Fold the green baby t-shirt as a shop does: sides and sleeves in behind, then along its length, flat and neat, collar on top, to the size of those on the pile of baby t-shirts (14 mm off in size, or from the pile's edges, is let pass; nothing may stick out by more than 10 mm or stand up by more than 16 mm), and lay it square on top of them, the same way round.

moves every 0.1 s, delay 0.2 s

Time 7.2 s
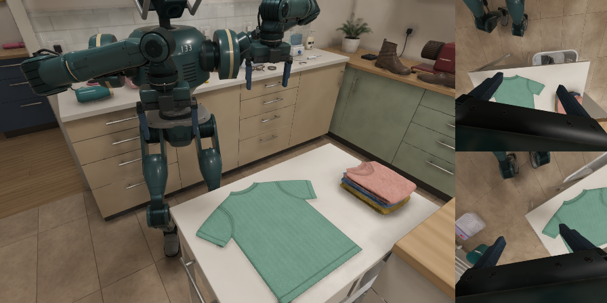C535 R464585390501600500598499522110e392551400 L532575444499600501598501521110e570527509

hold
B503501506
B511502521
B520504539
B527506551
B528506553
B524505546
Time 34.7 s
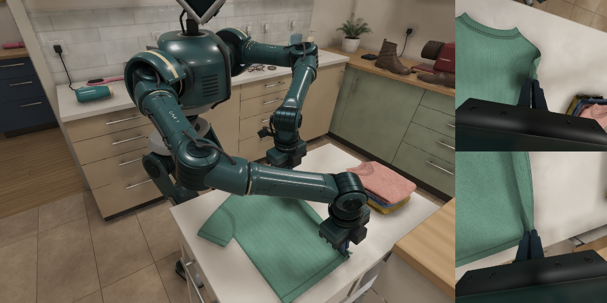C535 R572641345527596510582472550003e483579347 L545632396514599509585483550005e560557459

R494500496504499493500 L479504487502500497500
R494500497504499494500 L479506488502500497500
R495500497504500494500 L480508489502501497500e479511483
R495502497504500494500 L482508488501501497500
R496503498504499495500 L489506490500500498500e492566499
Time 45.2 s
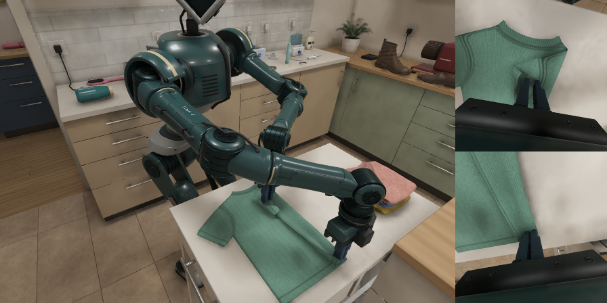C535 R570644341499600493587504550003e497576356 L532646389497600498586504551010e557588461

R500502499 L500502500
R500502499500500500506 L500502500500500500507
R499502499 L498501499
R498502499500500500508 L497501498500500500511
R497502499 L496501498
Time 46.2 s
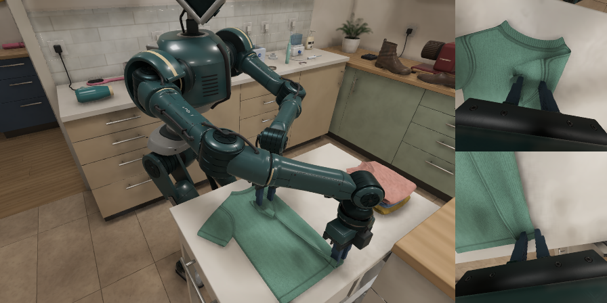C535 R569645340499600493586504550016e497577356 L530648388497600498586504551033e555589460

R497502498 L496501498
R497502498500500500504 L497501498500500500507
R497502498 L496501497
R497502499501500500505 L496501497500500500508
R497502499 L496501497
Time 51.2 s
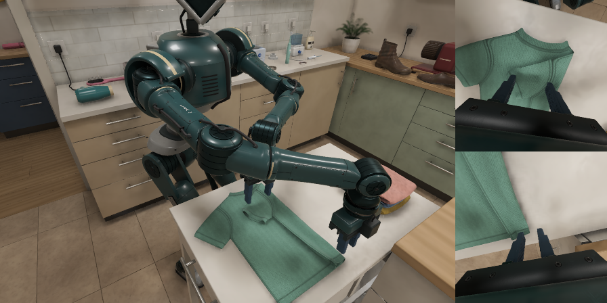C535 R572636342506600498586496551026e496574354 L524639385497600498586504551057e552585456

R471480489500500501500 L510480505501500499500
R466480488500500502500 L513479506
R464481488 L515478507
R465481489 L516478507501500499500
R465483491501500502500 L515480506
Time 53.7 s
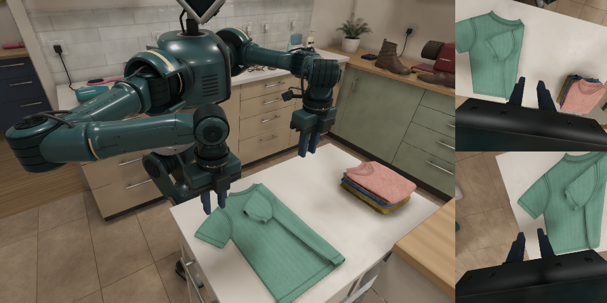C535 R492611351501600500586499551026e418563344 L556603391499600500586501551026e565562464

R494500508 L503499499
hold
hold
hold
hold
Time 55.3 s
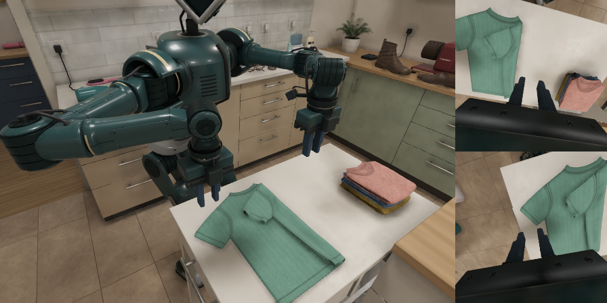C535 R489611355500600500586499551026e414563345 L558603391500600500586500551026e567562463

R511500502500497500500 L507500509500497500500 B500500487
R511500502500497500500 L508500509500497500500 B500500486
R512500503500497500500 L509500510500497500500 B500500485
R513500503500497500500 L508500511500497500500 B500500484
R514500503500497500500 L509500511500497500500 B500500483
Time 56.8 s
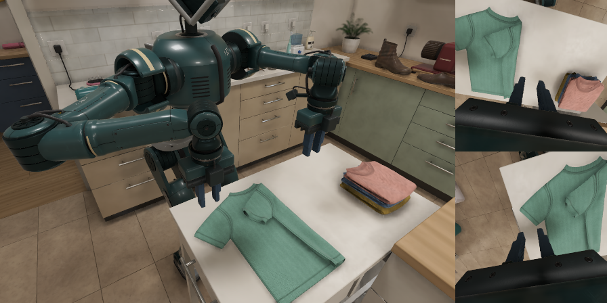C535 R489611355500600501586499551026e415564346 L558603391500600500586500551026e578564461

R519500505500495500500 L513500516500496500500 B500500476
R519500505500495500500 L513500516500495500500 B500500476
R520500505500495499500 L513500516500495500500 B500500476
R520500505500495499500 L514500517500495500500 B500500475
R520500505500495500500e520488497 L514500517500495500500e507501511 B500500475
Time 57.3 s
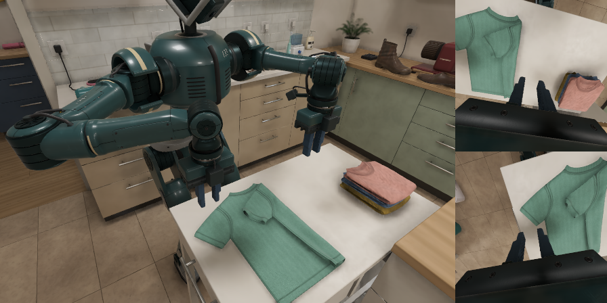C535 R489611355500600501586500551026e415565347 L558603391500600499586500551026e583565459

R520500505500495500500 L514500517500495500500e509503517 B500500475
R520499505500495500500 L514500517500495501500e509505518 B500500475
R520500505500495500500 L514500517500495500500e509503518 B500500474
R521500505500495500500 L513500516500495500500 B500500474
R520501505500495500500 L513501517500495500500 B500500474
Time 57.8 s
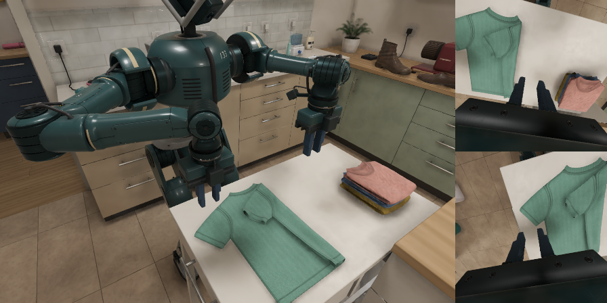C535 R489611355500600501586499551026e414562350 L559603391499600499586501551026e587567457

R520500505500495500500 L514500517501495500500 B500500475
R520500505500495500500 L514500517501494500500 B500500475
R520500504500495499500 L513500516500495500500 B500500475
R520500504500495499500 L513500516500495500500 B500500475
R520500505500495500500 L513500516500495500500 B500500476
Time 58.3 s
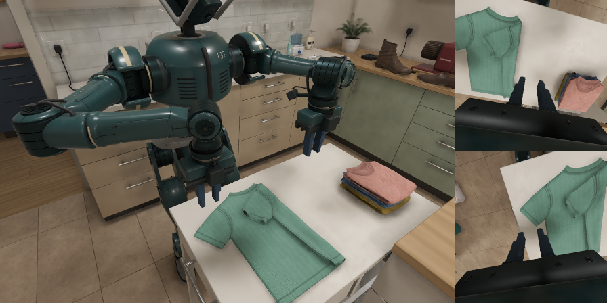C535 R489611355500600501586500551026e414562353 L559603391500600500586500551026e591567455

R519500505500495500500 L513500516500495500500 B500500476
R519501505500496500500 L513500516500495500500 B500500476
R519500504500496500500 L512500515500495500500 B500500476
R518500504500495500500 L512501515500496500500 B500500477
R517500504500495500500 L512501515501496500500 B500500478
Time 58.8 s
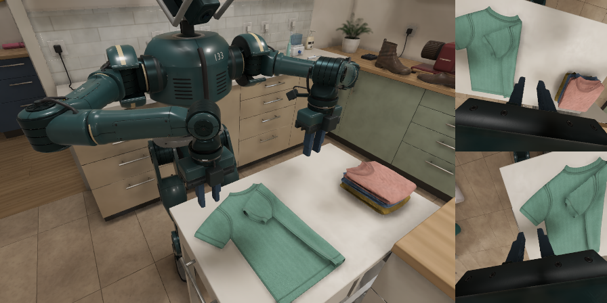C535 R489611355500600501586499551026e414562357 L558603391500600499586501551026e594568453

R517500504500496500500 L512500514501496500500 B500500479
R517500504500496500500 L511500513500496500500 B500500479
R516500504500496499500 L511500513500496500500 B500500480
R516500504499496499500 L511500513500496500500 B500500481
R515500504499496500500 L510500513500496500500 B500500481
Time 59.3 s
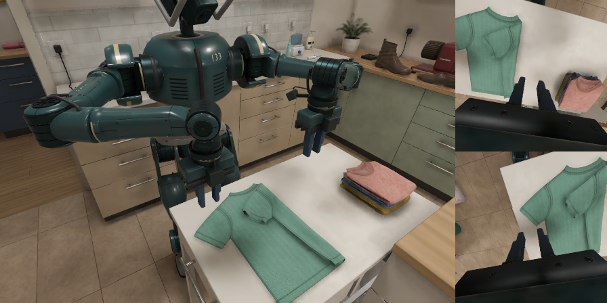C535 R489611355500600501586499551026e414562361 L558603390500600500586500551026e596568452

R515500503500496500500 L510500512500496500500 B500500482
R513500503500497500500 L509500511500497500500 B500500483
R513500503500497500500 L509500511500497500500 B500500484
R512500503500497500500 L508500510500497500500 B500500484
R512500503500497500500 L508500509500497500500 B500500485
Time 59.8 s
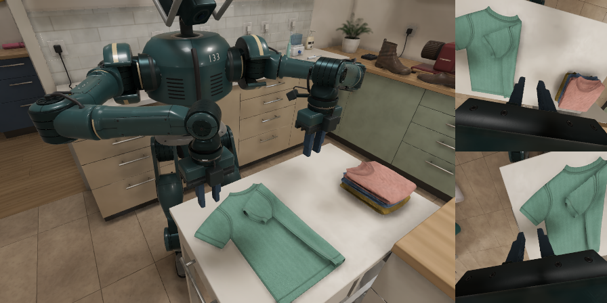C535 R489611355500600501586499551026e414562364 L558603391500600499586500551026e598568451

R511500503500497500500 L507500508501497500500 B500500486
R510500502 L507500508501497500500 B500500488
R509500502500498500500 L506501508500498500500 B500500489
R508500502500498500500 L506501507500498500500 B500500490
R507500502500498500500 L505500506500498500500 B500500490
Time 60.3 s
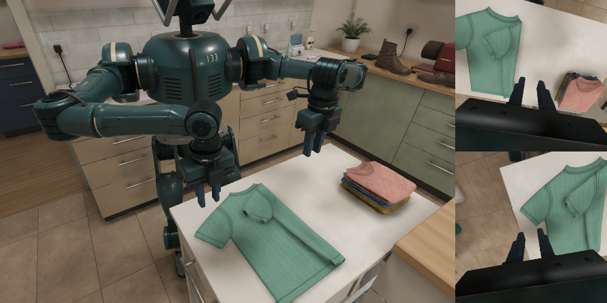C535 R489611355500600501586500551026e415562367 L558603390500600500586500551026e599568450

R507500501500498500500 L504500505 B500500491
R506500501 L504500505500499500500 B500500493
R505500501500499499500 L503500504500499500500 B500500494
R504500501 L503500503500499500500 B500500495
R503500501500499500500 L502500502500499500500 B500500496
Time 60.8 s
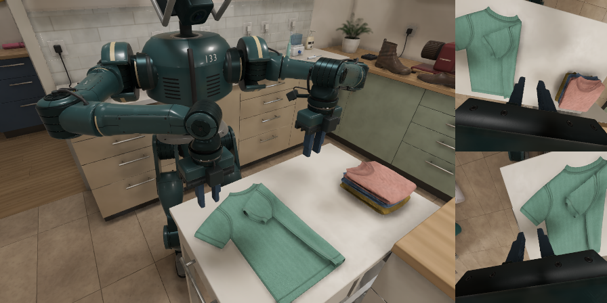C535 R489611355500600501586500551026e415562369 L558603391500600500586500551026e599568450

L501500502 B500500497
R501500500 L501500501
hold
L500500500
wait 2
R499502500500500500503 L500500494500500500503
R498504501 L500501487
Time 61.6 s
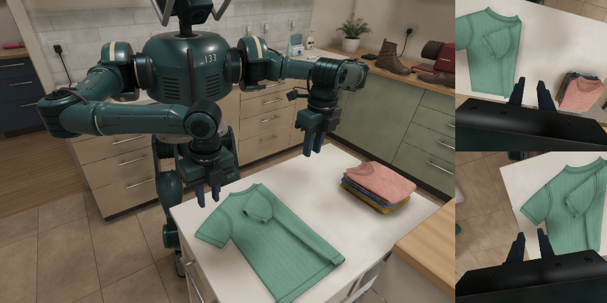C535 R489611355500600501586499551026e415562370 L558603390500600500586500551026e600567449

R497506501500500500495 L499501481499500500496
R496506502 L499502477499500499500
R496507502 L499503474499500499500
R495508502 L498504470499500499500
R495510502 L497505468
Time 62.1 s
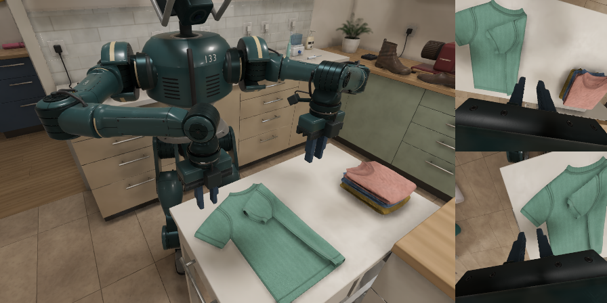C535 R488613356500600501586499551023e414563370 L558603383500600499586500551025e598568443

R495511503 L495506466498500499500
R495512503 L494508465
R495512503 L492509464498500499500
R496512502 L490510465498500499500
R496513502 L488511465
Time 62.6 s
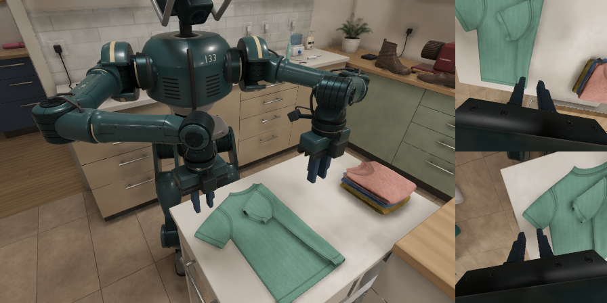C535 R485618357500600501586499551023e411566370 L556607366502600498586500551025e591570430

R496513502 L486513465498500499500
R496513502 L484515464
R497514501 L482518465
R498514501 L481520465498500500500
R499513501 L481522467
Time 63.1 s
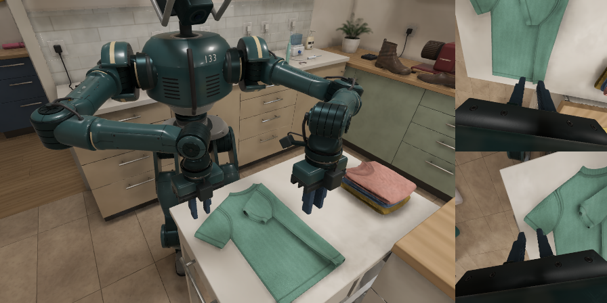C535 R483625358500600501586499551023e409569370 L549614347503600495586499551025e580572415

R499513501499500500500 L481523470
R499513501 L481523473499500499500
R499512501 L481523476
R499511500 L482523479
R499510500 L484522482499500500500
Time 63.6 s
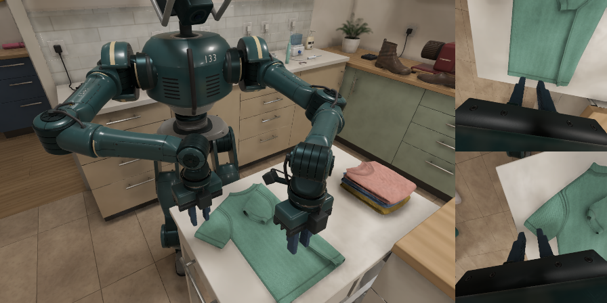C535 R482633358500600500586500551023e408573370 L539625331504600494586499551025e563575403

R499509500 L486521486
R500508500 L488520488
R500507500 L490517490
R500506500 L492513493
L496507496
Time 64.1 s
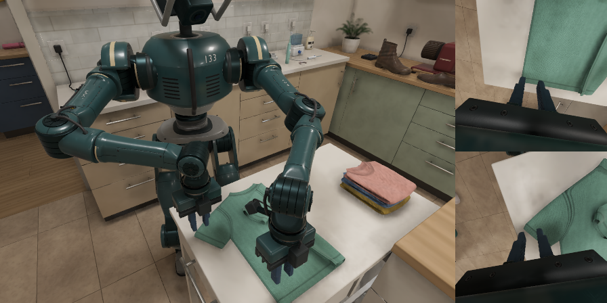C535 R482638359500600500586500551023e408575370 L531637322505600493586499551025e549578397

L499503499
hold
hold
R500502500 L501502500
R500504500 L502504500500500501500
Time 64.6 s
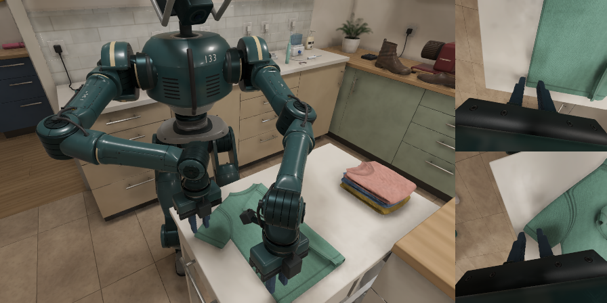C535 R482639358500600500586500551023e408576371 L529641320505600493586499551025e544579396

R501506501 L503506500
R501507501 L503508500
R500508500 L503509500501500501500
R500508500 L503508500
R501507500 L503506500
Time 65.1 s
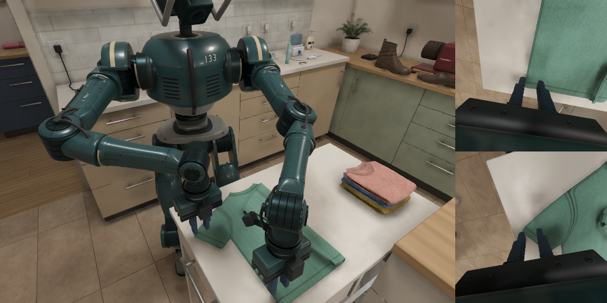C535 R482642359500600500586500551023e408577371 L530643320504600493586500551025e545580397

R501505500 L503505501
L502503500
hold
hold
hold
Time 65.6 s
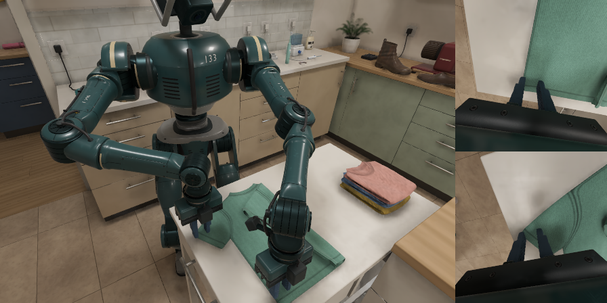C535 R482645359500600500586500551023e409579371 L532646320503600494586500551025e544581397

hold
R500502500 L500501500
R500503500 L500503500
R500503500 L500504500
R500503500 L500504500
R500504500 L500504500
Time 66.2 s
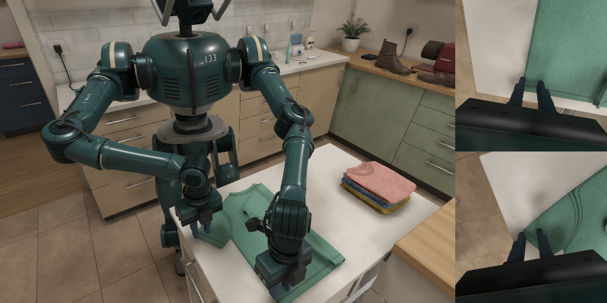C535 R482646359500600500586500550023e409579371 L531647320503600493586500551025e543582397

R500504500 L500504500
R500504500501499501500 L500504499
L500504499
R500503500500500500500 L500504499
L500504499500500500497
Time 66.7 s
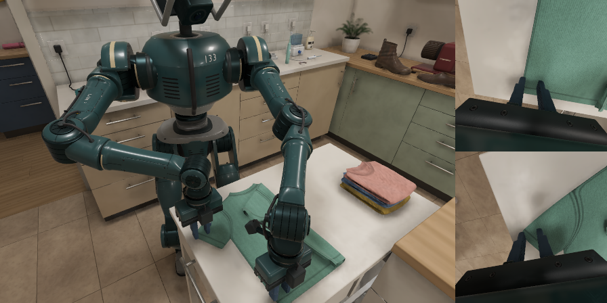C535 R482646359500600500586500551023e409579371 L531649320503600493586500551025e542582397

L500504500500500501509
hold
hold
hold
hold
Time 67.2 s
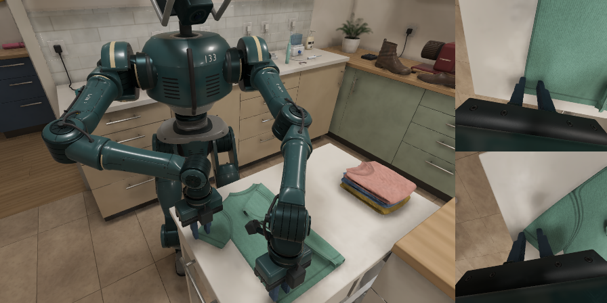C535 R482646359500600500586500551023e409579371 L531649320503600493586501551024e542582396

hold
R500503501501500500497 L501504500500500500497
R501504501 L502504501
R501503501500500500495 L502504501500500500493
R502503501 L502504501
R502504501500500501497 L502504501500500500497
R502503502
R502503502501500500496 L503504501501500500497
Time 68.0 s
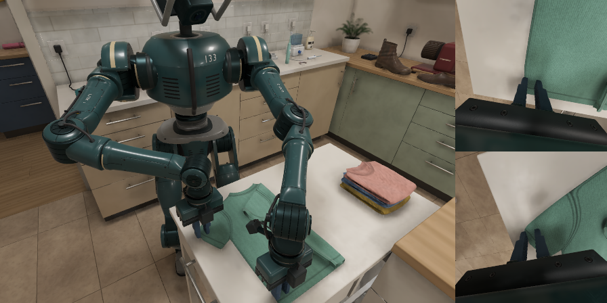C535 R483646359500600500586500551016e409579371 L532649320503600493586501551016e543582397

L503504502
R502504501501500500497 L503504501500500500497
R502504502 L504504502
R501503502 L502504501500500501495
hold
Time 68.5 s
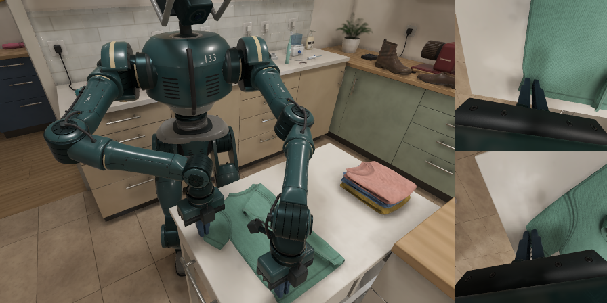C535 R484646359500600500586500551001e411579371 L533649321504600494586500551004e544583397

hold
R501504501
hold
hold
R500503501
hold
hold
R500504501
hold
hold
hold
hold
R500503501
hold
hold
R500504500
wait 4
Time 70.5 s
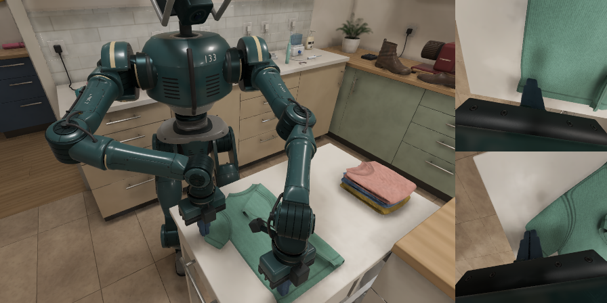C535 R484646360500600500586500551001e411579371 L533649321503600494586501551000e545583397

R500503501 L501505500
hold
L501504500
R500504500
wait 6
R500503500
hold
hold
R500504500
hold
hold
hold
hold
hold
R500503500
hold
hold
R500504500
hold
hold
hold
hold
R500503500
hold
hold
R500499500 L500501500500500499500
R500496500 L500497500
R500493500499501500500 L500493500501500499500
R500491500499501500520 L500491500501500499520
R501492500 L499493500501500500500
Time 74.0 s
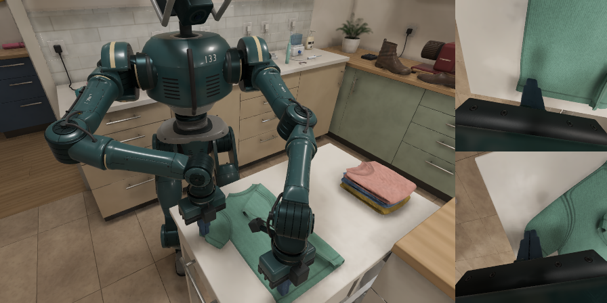C535 R484644360500600500586500551000e411579371 L533648321504600494586500551000e545582397

R501495500500500500533 L499496499501500501534
R501498501 L499498499
L499499499
R501500500
R501500500
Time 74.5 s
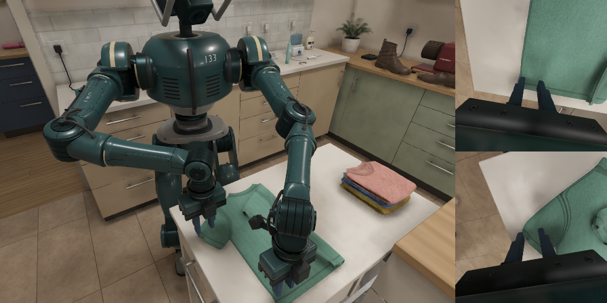C535 R484642360500600500586500550034e411577371 L533645321503600495586499551030e544581397

L500500500
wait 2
R500502500 L500501500
R501504500 L499503500
R502505500 L499505500
R502505500 L499505500500500501500
R501505500500499500500 L500504500
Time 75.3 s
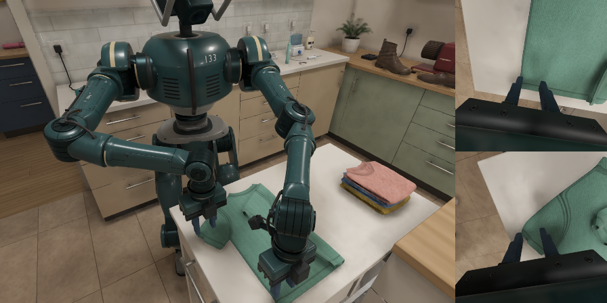C535 R485643360500600500586500550035e411578371 L533646321503600495586500551034e544581396

R501504500 L499503500
L499502500
R500501500
hold
hold
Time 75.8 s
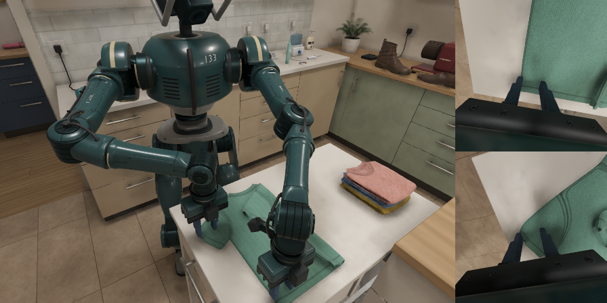C535 R486645360500600500586500551035e412579371 L532648321502600495586500551034e543582397

R500501500 L500501500
R500502500 L500502500
R500503500 L500503500
R500504500 L500504500
R500504500 L500504499
R500504500 L500504499
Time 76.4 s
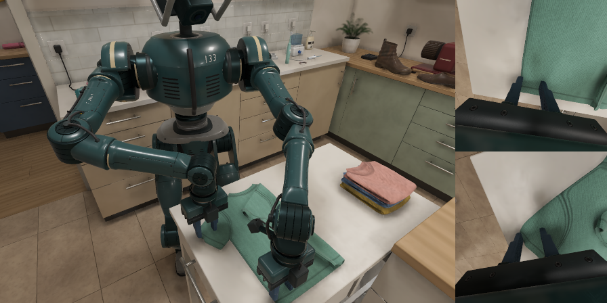C535 R486646360500600500586500551035e412579371 L532648321502600495586500551034e543582397

L500504500
hold
R500504500
hold
R500504501501500501495 L501504500501500500495
R501503501
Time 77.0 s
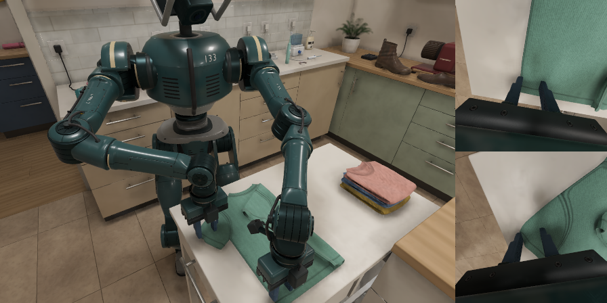C535 R486646360500600499586500551035e412579371 L532649321503600495586500551034e542582396

R502503501500500500493 L502504501500500501490
R502503501500500500500 L502504501499500501496
R502503501500500500496 L503504501500500500497
R502504502 L503504501
R502504502501500500496 L503504502500499500493
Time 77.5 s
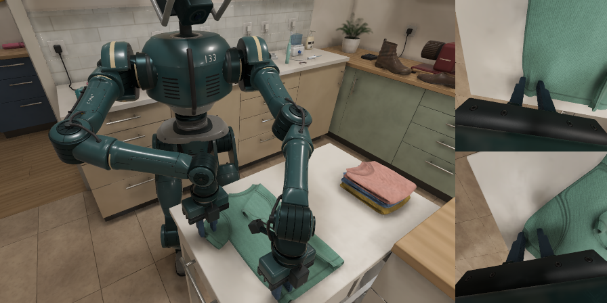C535 R486646360500600500586500551025e413580371 L533649321502600495586500551025e542582396

R503503502 L503504502
R502503502500500501495 L503504502500500501497
R502503502 L504505502
R502504501500500500497 L503505501500500500496
R502503501501500500500 L504504502
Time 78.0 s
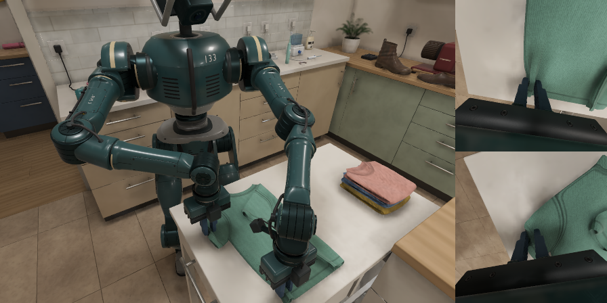C535 R487646361500600500586500551013e414580371 L534649322503600495586500551014e545582397

R502503502501500500497 L503504501501500500497
R503503502 L504505502
R502504501500500500495 L502504501500500500500
L502504501
hold
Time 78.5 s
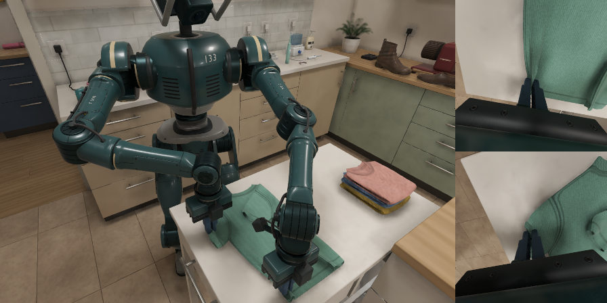C535 R488646362500600500586500551005e415580371 L535649322502600496586500551005e546582397

R500503501
L502505501
hold
R500503500
L502504501
R500504500
hold
R500503500
L502505500
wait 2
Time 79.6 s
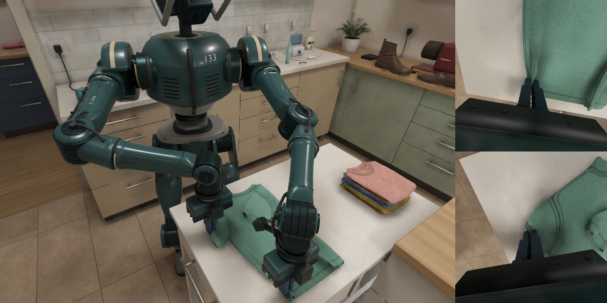C535 R489646362500600500586500551003e415580371 L535649323502600495586500551005e547583398

R500504500 L502504501
hold
hold
hold
hold
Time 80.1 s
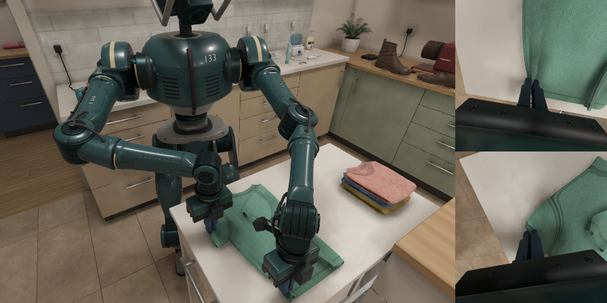C535 R489646362500600500586500551003e415580371 L535649323502600495586500551005e547583398

R500503500 L502505500
hold
L502504500
R500504500
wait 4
R500503500
hold
hold
R500504500
hold
hold
hold
R500503500
L502505500
R500504500
L502504500
hold
hold
R500503500
hold
hold
hold
R500504500
hold
R500503500
hold
L502505500
R500504500
hold
hold
R501500501 L502503500499500501500
R502497501500500501500 L502502501498500502500
R503493501 L502501501498500504500
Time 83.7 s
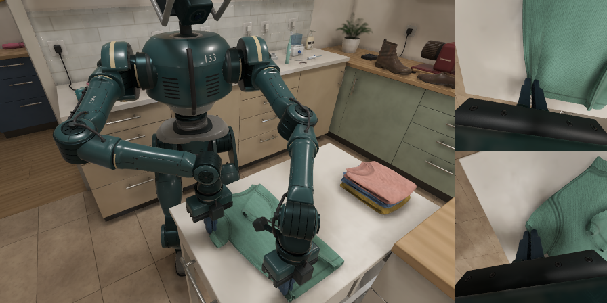C535 R489646362500600500586500551003e415580371 L535649323502600495586500551005e547583398

R504490502499500501500 L503500501498500504500
R505488503499500501500 L502499501497500504500
R506487503499500502500 L502498501497500505500
R508487504 L503497501497501506500
R510488506499500501500 L503496501496501506500
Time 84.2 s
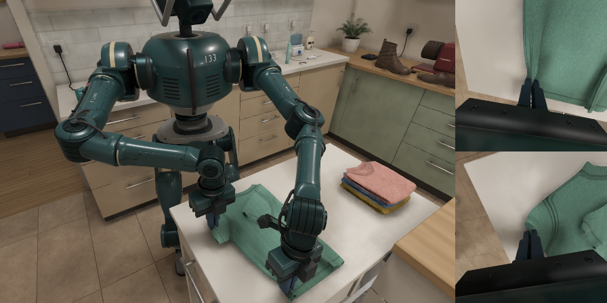C535 R490642363499600499586502551003e417578371 L536649323496600492586508551004e552584400

R512488508498501501500 L503496502496500506500
R514488508498500502500 L503496502496500506500
R516490509498500502500 L504497502496501506500
R517492510 L504497503496501506500
R517493511498500501500 L504497503496501507500
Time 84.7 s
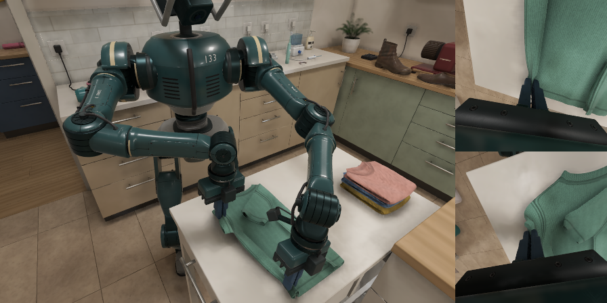C535 R496635366496600496586506551003e424574371 L537647324485598485585520549004e561586404

R518494511498500501500 L504497502495500507500
R519497511498500501500 L505498503496500507500
R519500511499500502500 L505499503496501507500
R518502511499500502500 L504499503496501506500
R517504511498500501500 L504500503496500506500
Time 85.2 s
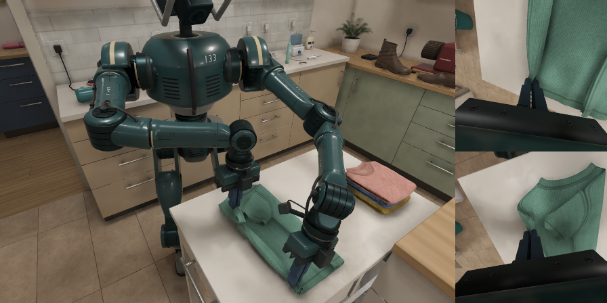C535 R506632372493600493586509550003e434572373 L540645325473594478582534546004e568588410

R515506510498500501500 L504500502496500507500
R514508509498500501500 L504501502496501507500
R513509508 L503501502496501506500
R511510507499500501500 L503502501496500505500
R509510506498500501500 L502502501496500505500
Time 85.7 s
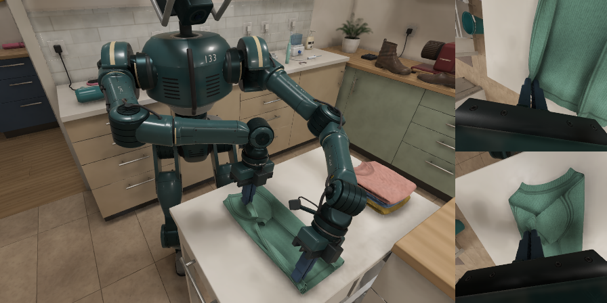C535 R515634377490599491585513550003e445572377 L542645326462588472577547542004e573591416

R507511505498500501500 L501502501496501505500
R505511503 L501502501497501505500
R504510502499500501500 L501502500498500505500
R503509502 L501502500498500504500
R502507502499500501500 L501501500498500503500
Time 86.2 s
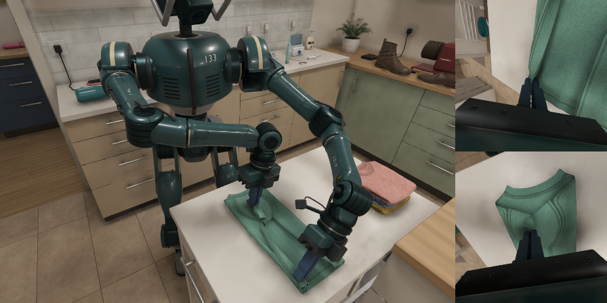C535 R519640380488599488585516550003e452576381 L543646327453581466572558538004e575595420

R500504500
R500502500 L500501500
hold
hold
R501500501502500498514 L500499501
